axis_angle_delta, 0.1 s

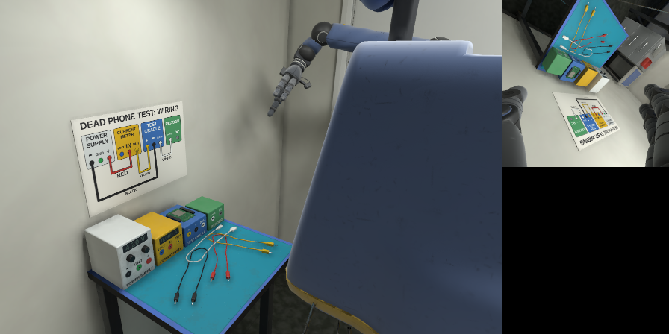R 547 -440 465, 11 70 -71, -58 62 52, 152, tips 0 -92 177, 15 90 178, -15 90 178. Camera -67 614 660, 53 -77 -35, -82 -57 1

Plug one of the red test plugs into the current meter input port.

position: 0.3 2.4 -2.6; rotation: 0.66 -0.47 0.59 5.9; middle: 0.0 0.0 0.0
